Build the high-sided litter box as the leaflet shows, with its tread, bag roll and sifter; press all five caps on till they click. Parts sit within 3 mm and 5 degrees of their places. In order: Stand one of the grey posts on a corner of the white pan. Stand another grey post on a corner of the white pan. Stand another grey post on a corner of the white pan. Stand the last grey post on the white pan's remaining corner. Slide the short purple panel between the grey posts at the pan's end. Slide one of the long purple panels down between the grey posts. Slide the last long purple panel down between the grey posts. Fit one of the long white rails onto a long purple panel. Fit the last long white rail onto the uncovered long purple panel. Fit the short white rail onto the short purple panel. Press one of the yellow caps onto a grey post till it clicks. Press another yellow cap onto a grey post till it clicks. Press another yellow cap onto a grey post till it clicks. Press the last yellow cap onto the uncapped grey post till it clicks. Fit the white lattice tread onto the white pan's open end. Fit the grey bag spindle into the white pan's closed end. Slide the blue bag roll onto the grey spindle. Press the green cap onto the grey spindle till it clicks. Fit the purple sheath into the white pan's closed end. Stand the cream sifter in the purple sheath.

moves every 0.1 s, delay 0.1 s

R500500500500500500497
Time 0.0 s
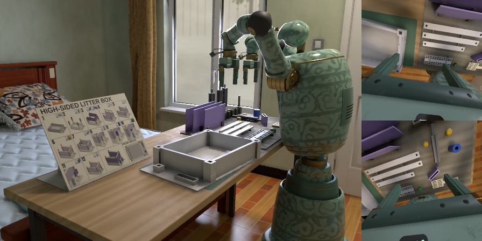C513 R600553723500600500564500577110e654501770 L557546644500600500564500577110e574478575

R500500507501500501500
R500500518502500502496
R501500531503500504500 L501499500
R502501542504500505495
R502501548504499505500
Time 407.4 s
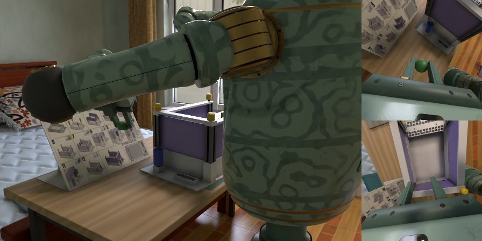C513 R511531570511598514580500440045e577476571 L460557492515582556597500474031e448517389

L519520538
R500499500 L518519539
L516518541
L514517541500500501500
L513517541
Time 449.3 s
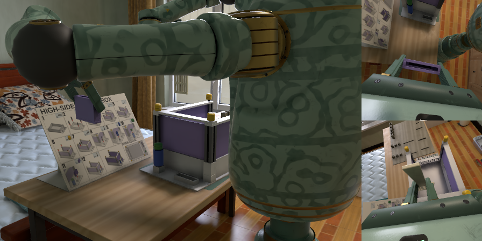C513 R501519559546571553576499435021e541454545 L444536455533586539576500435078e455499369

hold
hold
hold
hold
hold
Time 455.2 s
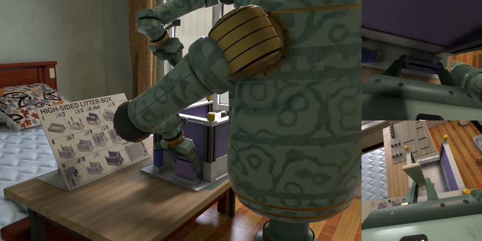C513 R500519558546571553576499435021e540453544 L507603524533586538575500434078e474539434

hold
L501500499
hold
L500501499
L500502500
L501504500
L500499500
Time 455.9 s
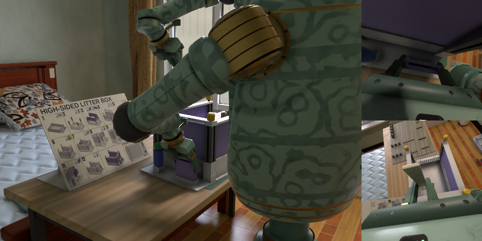C513 R500519558546571553576499435021e540453544 L507603524533586538575500434078e474539434

hold
hold
hold
hold
L501500500
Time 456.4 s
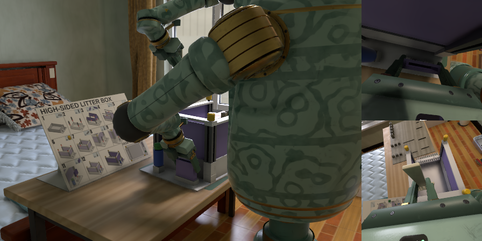C513 R500519558546571553576499435021e540453544 L507602524533586538575500434078e474539434

hold
hold
hold
L500501500
L500501501
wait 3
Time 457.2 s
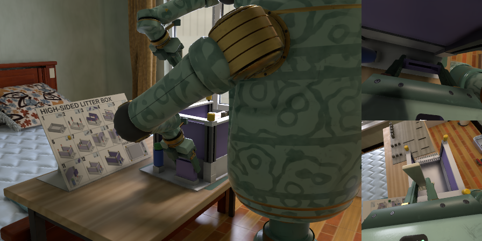C513 R500519558546571553576499435021e540453544 L507603524534586537575499434078e474539434

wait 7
L500500501
L500499501
L500499500
hold
hold
hold
L501499499501500499500
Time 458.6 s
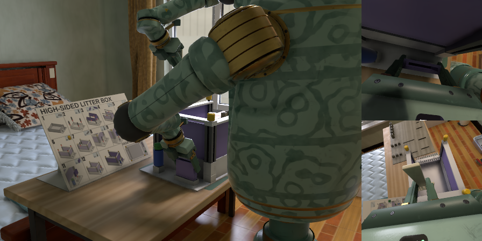C513 R500519558546571553576499435021e540453544 L507603524533586538575500434078e474539434

L500498499503500498500
L499498499504500497500
L499499498505500496500
L500499498504500497500
L501500500
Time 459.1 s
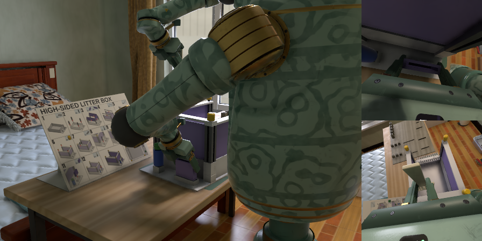C513 R500519558546571553576499435021e540453544 L507602524537582543575500434078e473541431

hold
L500500499
hold
L499501499
hold
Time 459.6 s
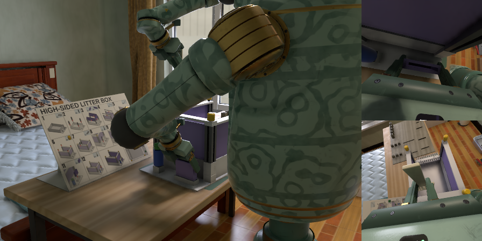C513 R500519558546571553576499435021e540453544 L507602524538582544575500434078e473542430

L500502500499500501500
L500503500498500503500
L501504501497500504500
L500499500500500500500
hold
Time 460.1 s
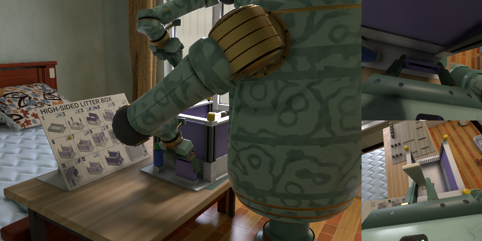C513 R500519558546571553576499435021e540453544 L507602524536584541575499434078e474541432

hold
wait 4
L500500500
hold
hold
L500500500
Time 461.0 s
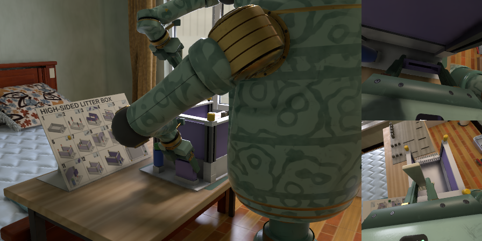C513 R500519558546571553576499435021e540453544 L507602524537583542575499434078e474541431

L499500500
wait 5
L500500500
hold
hold
hold
L500500500
L500501500499500501500
hold
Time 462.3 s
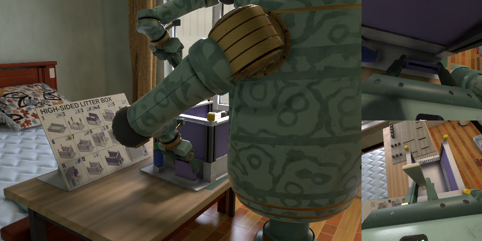C513 R500519558546571553576499435021e540453544 L506603524537583542575499434078e474541431

L500501500498500502500
L501501500498500503500
L501502500497500503500
L501502500
L501502500498500501500
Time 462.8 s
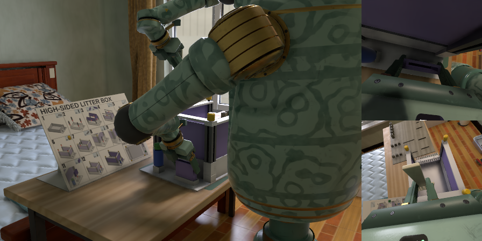C513 R500519558546571553576499435021e540453544 L507604524534586538575499434078e474540434

L501502500
L500502500
L501502500
L501502500
L500502500
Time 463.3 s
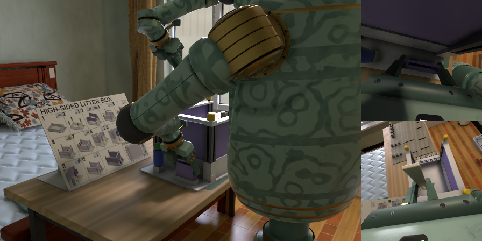C513 R500519558546571553576499435021e540453544 L507605524534587537575499434078e475540435

L500502500
L501502500
L500503500
L500503500
L500499500
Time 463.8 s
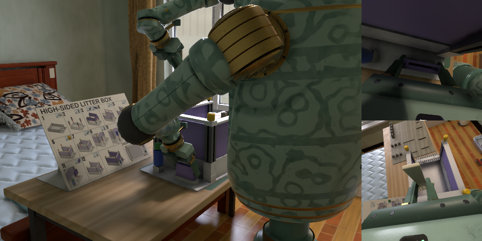C513 R500519558546571553576499435021e540453544 L507607525534586537575499434078e476541435

hold
hold
hold
hold
hold
L500500499500500501520
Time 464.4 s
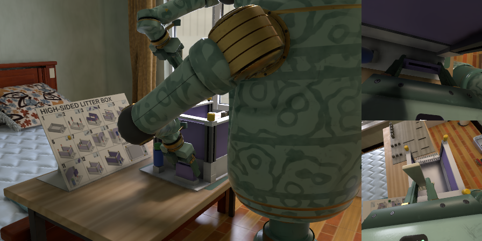C513 R500519558546571553576499435021e540453544 L507606525534587537575499434078e476541435

hold
hold
hold
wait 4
L496489496
L491477491
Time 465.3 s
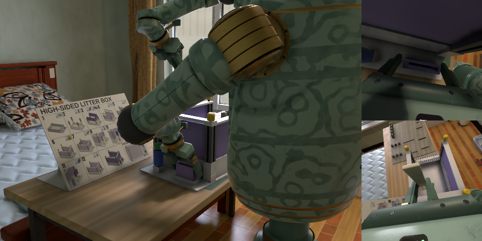C513 R500519558546571553576499435021e540453544 L507607524533587537575499434098e476541435

L487468484
L485463479500500499497
L484461475500500499507
L484461473
L484461473
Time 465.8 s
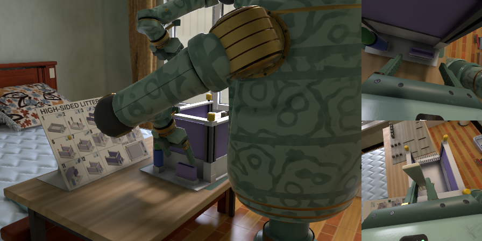C513 R500519558546571553576499435021e540453544 L499589515533587538576500435095e464533425

L485461474499500500495
L484462475
L481464474
L479470470
L477475466
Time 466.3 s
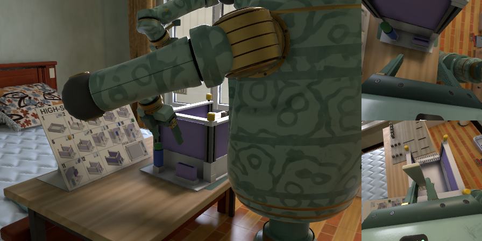C513 R500519558546571553576499435021e540453544 L490569501532587538576500435090e454520410

L475479462500499499500
L473482461500499500496
L470483461499499500500
L470484463499499500500
L473485463500499500500
